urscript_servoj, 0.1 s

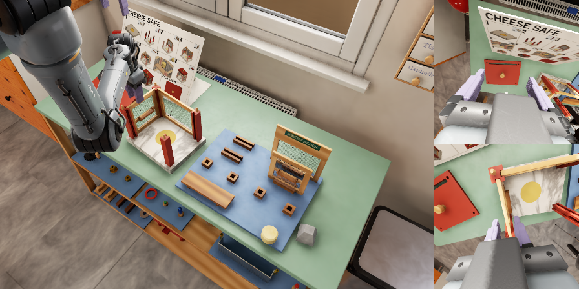R joints 0 0 -35 91 -3 -91 45, 361 -14 197, 0 0 -100, -12 -99 0, 32. L joints 30 -2 11 74 -29 -106 19, 587 259 341, 0 0 -100, 0 -100 0, 94. Torso joints 786. Base. Camera -177 -714 978, 52 34 -79, 55 -84 0
servoj([0.0087, -0.0045, -0.6193, 1.5803, -0.0514, -1.5895, 0.7874]) # right
rq_move(168) # right
servoj([0.5287, -0.0405, 0.1894, 1.2962, -0.4987, -1.8437, 0.3386]) # left
rq_move(0) # left
set_torso([0.786])
set_base([0.000, 0.000, 0.0000])

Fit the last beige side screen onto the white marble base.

servoj([-0.0148, 0.0020, -0.5723, 1.6955, -0.0795, -1.6816, 0.7287]) # right
